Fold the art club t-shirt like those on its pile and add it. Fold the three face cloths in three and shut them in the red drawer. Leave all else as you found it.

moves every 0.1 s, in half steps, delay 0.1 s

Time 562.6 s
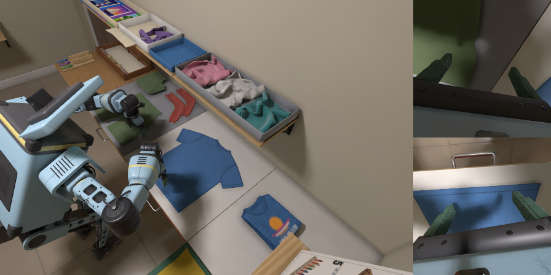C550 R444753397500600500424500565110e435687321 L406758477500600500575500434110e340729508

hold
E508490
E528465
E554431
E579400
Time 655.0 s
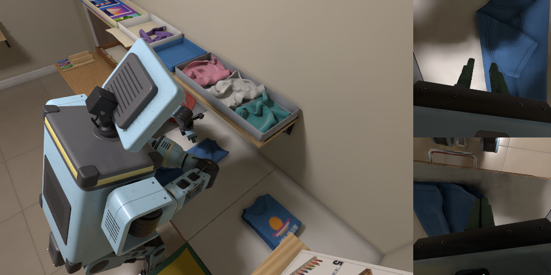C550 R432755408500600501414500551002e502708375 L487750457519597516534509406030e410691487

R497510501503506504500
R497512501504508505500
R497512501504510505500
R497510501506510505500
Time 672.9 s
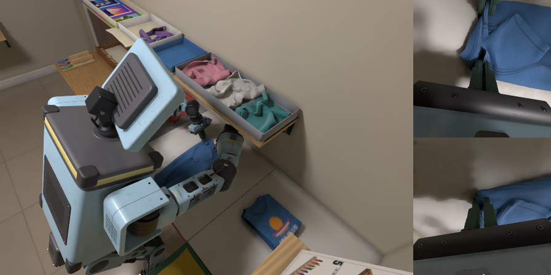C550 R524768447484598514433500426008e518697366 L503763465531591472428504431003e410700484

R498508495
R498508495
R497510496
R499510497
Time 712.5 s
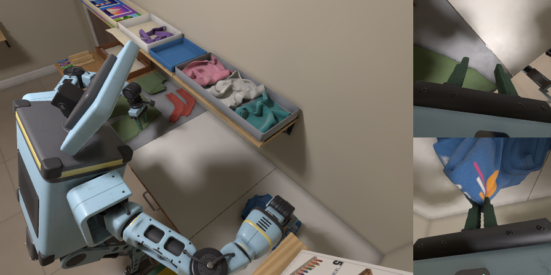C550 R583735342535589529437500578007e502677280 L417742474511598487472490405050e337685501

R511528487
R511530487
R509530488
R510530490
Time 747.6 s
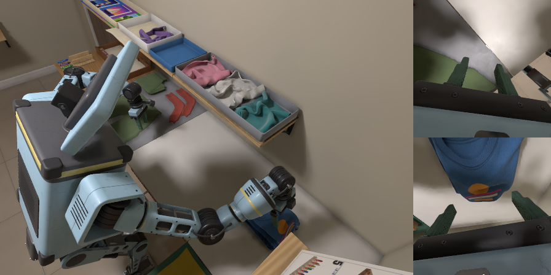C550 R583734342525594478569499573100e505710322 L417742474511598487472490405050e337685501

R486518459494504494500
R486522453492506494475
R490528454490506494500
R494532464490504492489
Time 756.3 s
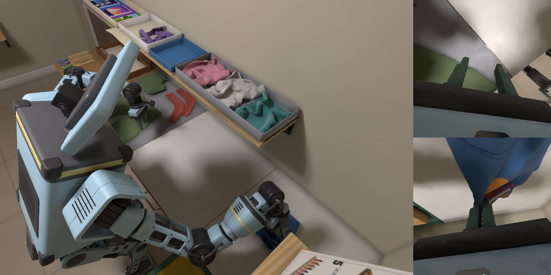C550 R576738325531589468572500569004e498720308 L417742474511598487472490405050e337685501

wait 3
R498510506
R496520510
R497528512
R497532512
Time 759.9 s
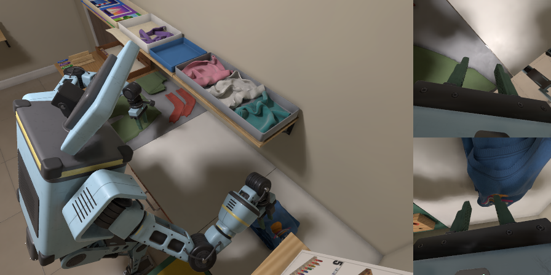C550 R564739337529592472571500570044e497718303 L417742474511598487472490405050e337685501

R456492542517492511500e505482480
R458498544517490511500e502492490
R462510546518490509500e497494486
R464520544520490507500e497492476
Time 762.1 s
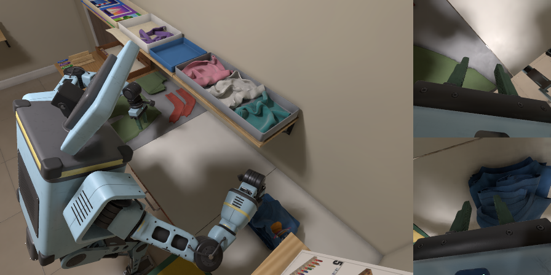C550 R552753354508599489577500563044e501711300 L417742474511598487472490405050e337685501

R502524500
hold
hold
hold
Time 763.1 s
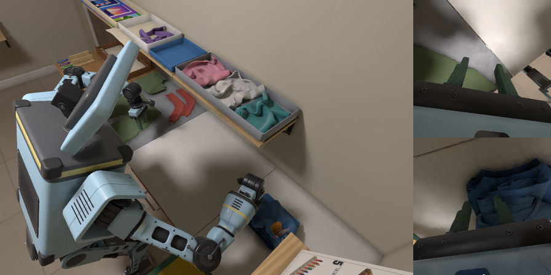C550 R553757354509599490577500564044e500712300 L417742474511598487472490405050e337685501

hold
hold
R500502500
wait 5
R500502500500500502494
hold
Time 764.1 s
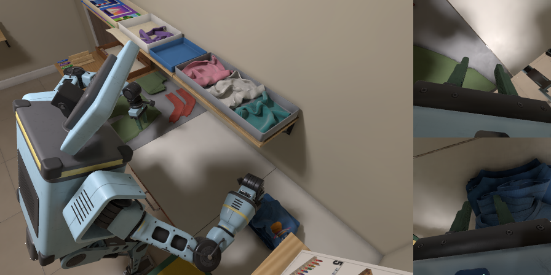C550 R553758355509599490577500564043e500713301 L417742474511598487472490405050e337685501

hold
R500502500
R500502500500500500494
R502502502
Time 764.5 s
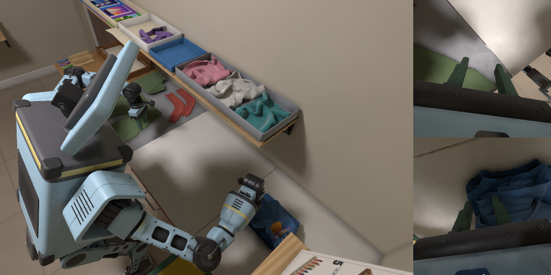C550 R553758355508599490577500564032e500713301 L417742474511598487472490405050e337685501

R502502502500500500493
hold
R500502500498500500493
R502502500
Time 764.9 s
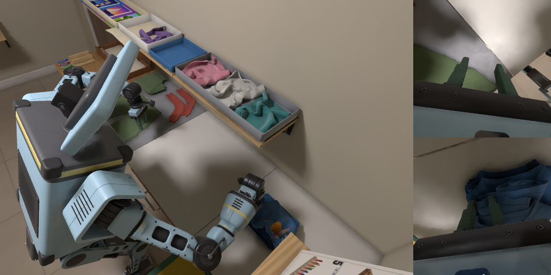C550 R553758355509599490577500564019e500713301 L417742474511598487472490405050e337685501

hold
hold
R500502500500500500494
hold
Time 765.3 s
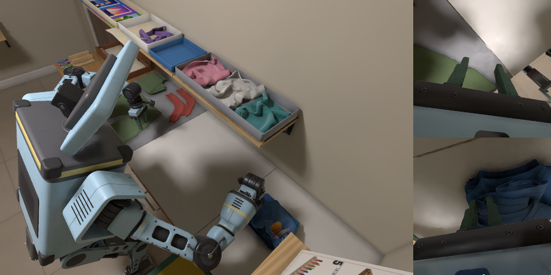C550 R553758355509599489577500564013e500713301 L417742474511598487472490405050e337685501

R502502502
hold
R500502500500500500496
R502502500
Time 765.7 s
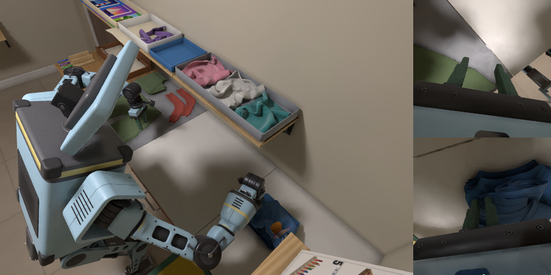C550 R554758355509599489577500564008e501713302 L417742474511598487472490405050e337685501

R502504500500500500497
hold
R500502500
hold
R500504500
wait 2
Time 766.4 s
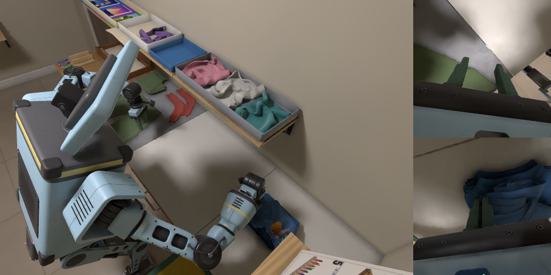C550 R554758355509599489577500564004e501713302 L417742474511598487472490405050e337685501

R500502500
hold
hold
hold
hold
hold
R500504500
hold
R500502500
hold
hold
hold
hold
hold
hold
hold
hold
hold
hold
R500504500
hold
R500502500
hold
hold
hold
hold
hold
hold
hold
hold
hold
hold
hold
hold
R500504500
hold
R500502500
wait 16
R500494500
R500486502
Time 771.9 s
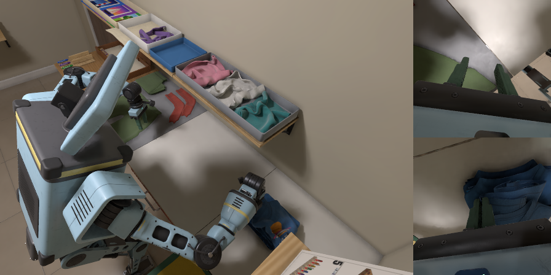C550 R554758355509599489577500564004e501713302 L417742474511598487472490405050e337685501

R498478504
R496474504
R492476506
R488478509
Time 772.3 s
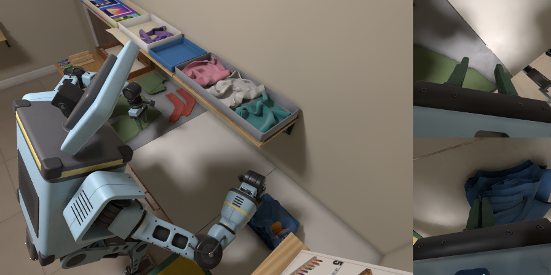C550 R553754356509599489577500564003e501712302 L417742474511598487472490405050e337685501

R485480513
R483482515e506490500
R483488515e506486498
R484490511e504488498
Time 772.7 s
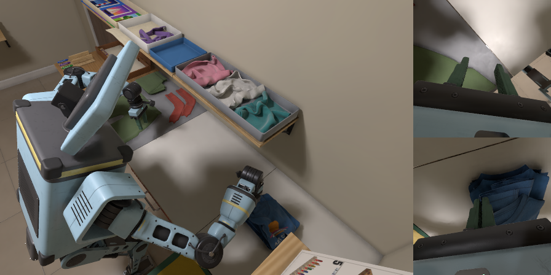C550 R550749359509599489577500564003e502710303 L417742474511598487472490405050e337685501

R490496506e502494500
R496500502500500502500
hold
hold
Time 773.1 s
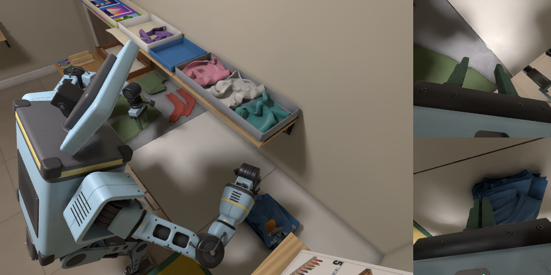C550 R548748360508599489577500563003e503709302 L417742474511598487472490405050e337685501

hold
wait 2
R492500506
R486500511e502496498
R483500513e504492496
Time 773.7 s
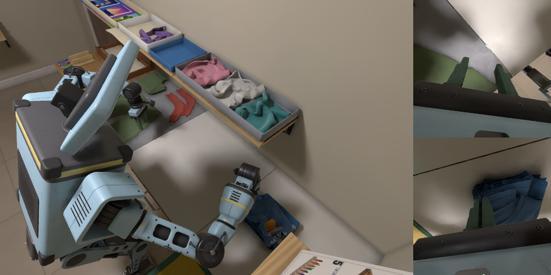C550 R547748361508599490577500563003e503709303 L417742474511598487472490405050e337684501

R481500513e504490496
R475500517500498500500e504490498
R471502519e504490498
R467502522e502496500
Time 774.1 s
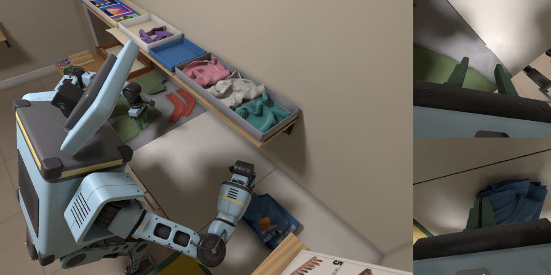C550 R542748364509599489577500564004e504707302 L417742474511598487472490405050e337685501

R465502524500498500500e504496506
R459502528e506494510
R455500530e505496514
R455500530500498500500e505496514
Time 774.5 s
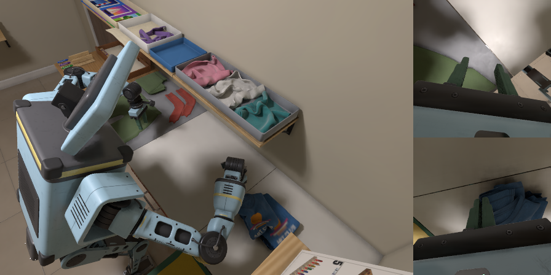C550 R534749370509599489576500565004e505706303 L417742474511598487472490405050e337685501

R455500530e507492514
R455502528e509490516
R455500528500498502500e507490518
R453502528e503498520
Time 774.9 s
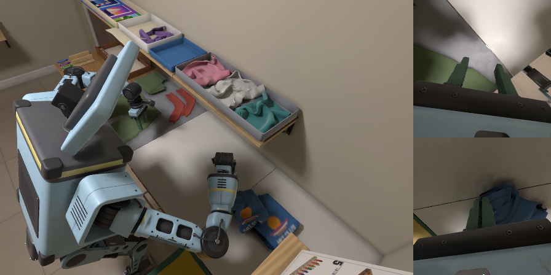C550 R524749376509599489576500566004e506704306 L417742474511598487472490405050e337685501

R451502530e501506524
R451504530500498500500e503504524
R453502530502496502500e505496524
R451502530e503500526
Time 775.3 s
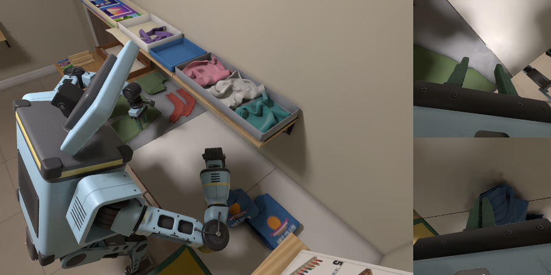C550 R514749383509599490574500567004e507705311 L417742474511598487472490405050e337685501

R451504530500498502500e499510532
R451504532
R455504530502498502500
R455508528502496502500
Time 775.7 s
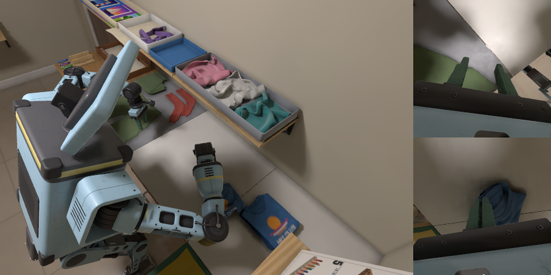C550 R504750389508599490573501568004e507706318 L417742474511598487472490405050e337685501

R455510528
R455508530
R455506530502498502500
R455506530
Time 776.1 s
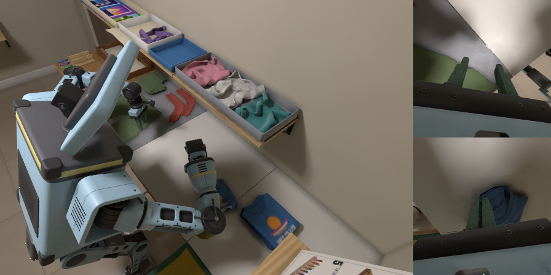C550 R494752396507599491572501569004e505710325 L417742474511598487472490405050e337685501

R455508530500498502500e492510536
R455512530500496502500
R453514530502496502500
R453516530
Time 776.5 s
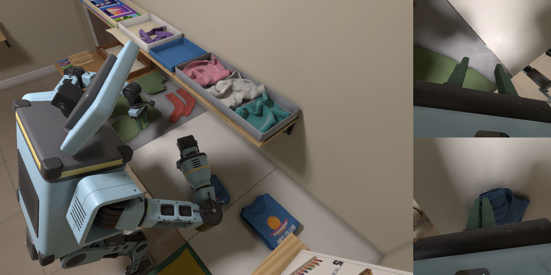C550 R484754402506600492571501571003e503712333 L417742474511598487472490405050e337685501

R457516530504498502500
R457518530
R455518528502498502500
R455518530502496502500
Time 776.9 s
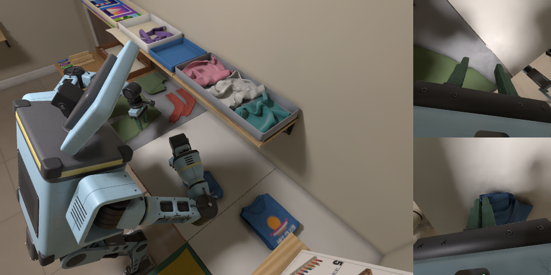C550 R474758408505600494570501572003e499717340 L417742474511599487472490405050e337685501

R457516532502496502500e484508535
R457512530
R459510532502498502500
R457508532504498502500
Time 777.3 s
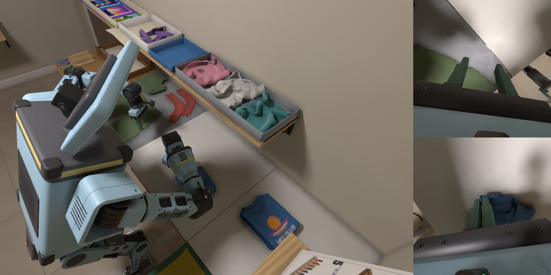C550 R465761415504600495568501573003e495719348 L417742474511599487472490405050e337685501

R455506532504498502500
R453506532502498502500
R453508532502498502500
R455506530502498502500e476502535
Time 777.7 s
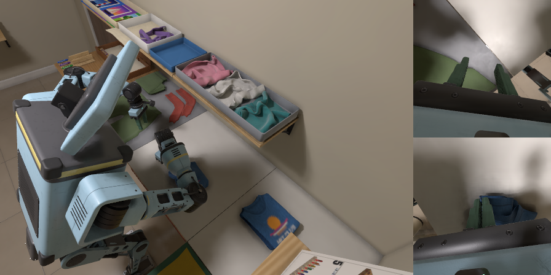C550 R455762422503600497567500574003e489722355 L417742474511599487472490405050e337685501

R457504530502498502500e477500533
R461504528502498502500e477502531
R463506528502498502500
R467504526502498502500
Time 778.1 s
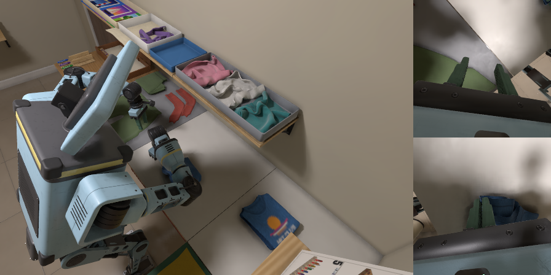C550 R446764428501600498566500575003e484722363 L417742474511598487472490405050e337685501

R471502523502498502500
R475502519
R477502517
R479500515
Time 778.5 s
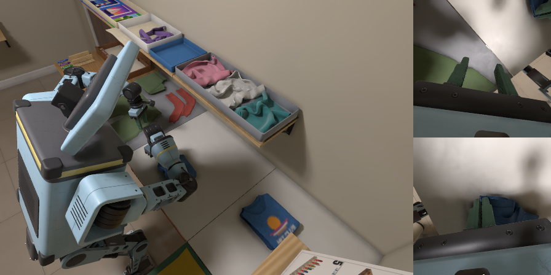C550 R440764433500600499565500576003e479723368 L417742474511598487472490405050e337685501

R485498513502498500500
R492498506
R498500502
hold
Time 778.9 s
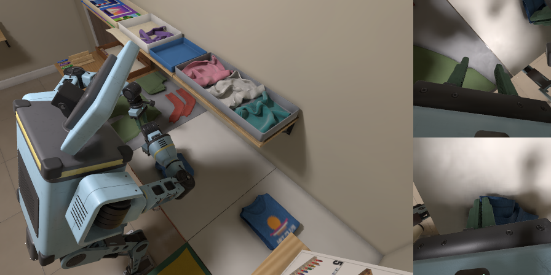C550 R437764435501600500565500576003e476723370 L417742474511598487472490405050e337685501

hold
E506501
E527506
E558513
E584519
E593521
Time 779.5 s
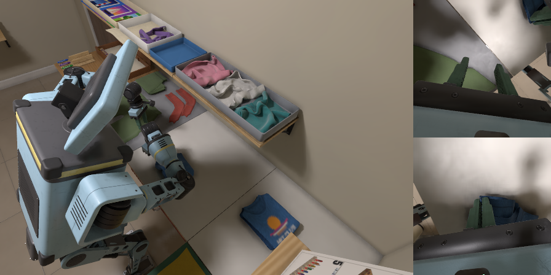C550 R437764435501600500565500576003e476723370 L417742474511598487472490405050e337685501

E579518
E549511
hold
hold
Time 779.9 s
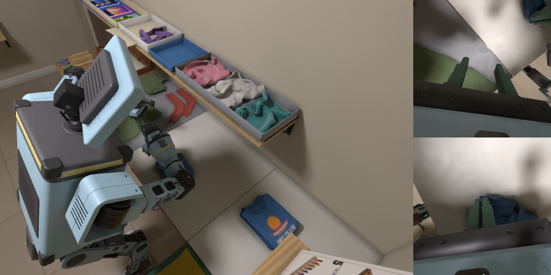C550 R437764435501600500565500576003e476723370 L417742474511598487472490405050e337685501

hold
hold
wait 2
R497502501
R497506501
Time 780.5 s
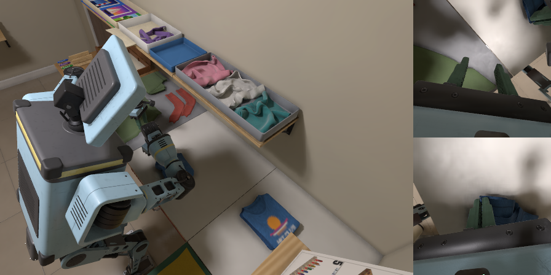C550 R437764435501600500565500576003e476723370 L417742474511598487472490405050e337685501

R497508503
R497508503
R497508503
R495508502
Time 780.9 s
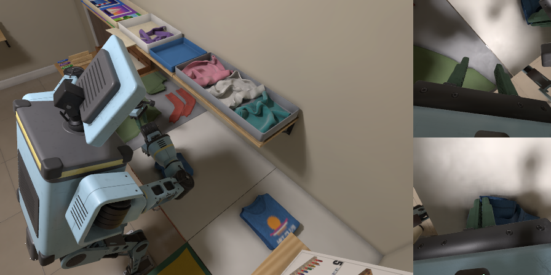C550 R437766436501600500565500576003e476723371 L417742474511598487472490405050e337685501

R495506502
R496504500500500500505
R497504501
R498502504499500502508
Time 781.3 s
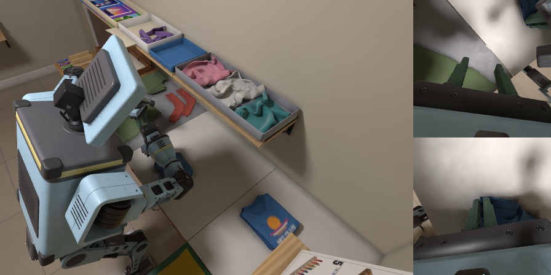C550 R436767436501600500565500576007e475724371 L417742474511598487472490405050e337685501

R498498504
R499496502500500500507
hold
R500498500500500500505
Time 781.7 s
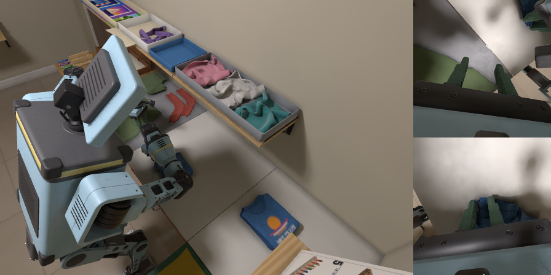C550 R435767437500600500565500576022e474724371 L417742474511598487472490405050e337685501

R500494500
R500490500
R500484500e507490503
R501476498500500500504
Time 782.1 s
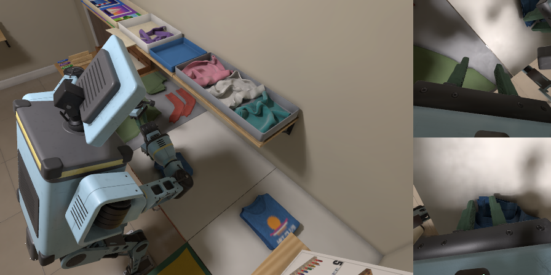C550 R435765437500600500565500576027e474723372 L417742474511598487472490405050e337685501

R502470496
R502466496
R503464497
R503462497500500500504
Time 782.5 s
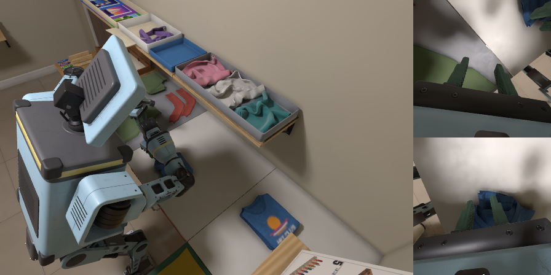C550 R436758436500600500565500576031e476721373 L417742474511598487472490405050e337685501

R504464495500496500500
R507468490500492500505
R519468482500488500500e526480492
R529466474500484500500e544468485
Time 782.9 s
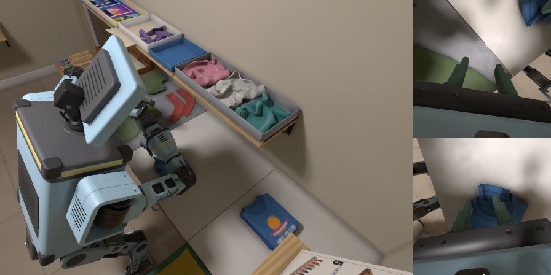C550 R438750434500600500560500580040e479717373 L417742474511598486472490405050e337685501

R542466462500482500500e561454473
R548466452500482500500e570444462
R554466443500482500500e577428451
R558472441497482501500e575424442
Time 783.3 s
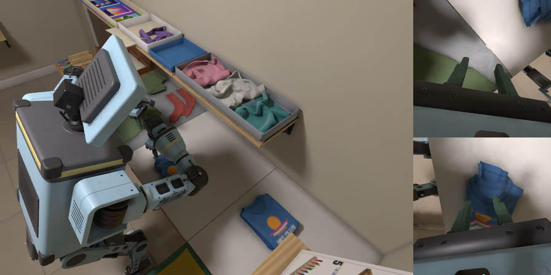C550 R446743426500600501550499586040e490709367 L417742474511598487472490405050e337685501

R560476440497482501500e563442434
R559482443499482502500
R557488442499480502500
R556488444500478500500
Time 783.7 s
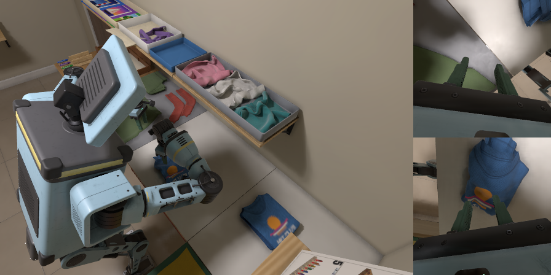C550 R459738413500600500538500593040e503698354 L417742474511598486472490405050e337685501

R554492443498478499500
R556492444498478499500
R557492442500478500500
R557494442500478500500
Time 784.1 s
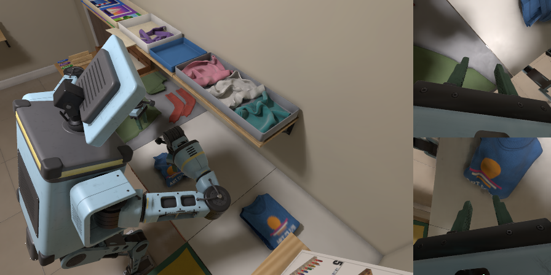C550 R471736401500600500522500598040e509695337 L417742474511598486472490405050e337685501

R556496444498478499500e511478422
R554498448498480499500
R550500452500482500500
R547500455500484500500
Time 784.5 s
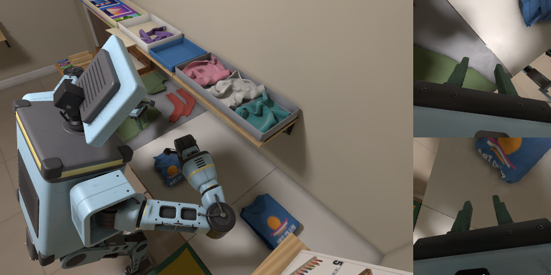C550 R483736389500600500506500600040e512691320 L417742474511598486472490405050e337685501

R542498460500486500500
R537498466500486500500
R529498474500490500500
R523498478498492499500
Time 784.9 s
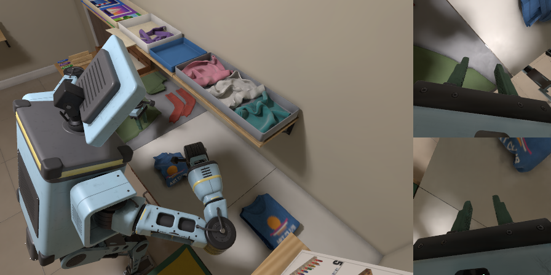C550 R492735380500600501495499600040e511689307 L417742474511598487472490405050e337685501

R513500486
hold
hold
R494500504500498500500 L503500497500506500500
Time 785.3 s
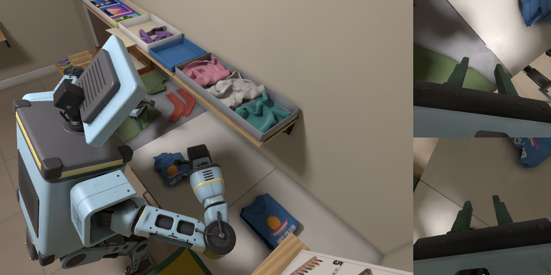C550 R494735378500600500492500600040e510688303 L417742474511598487472490405050e337685501

R489502506501496498500 L507500494502512501500
R483504508502496496500 L512500492504516502500
R478504510503494497500 L515502491504518500500
R475504513504492495500 L518502490504522500500
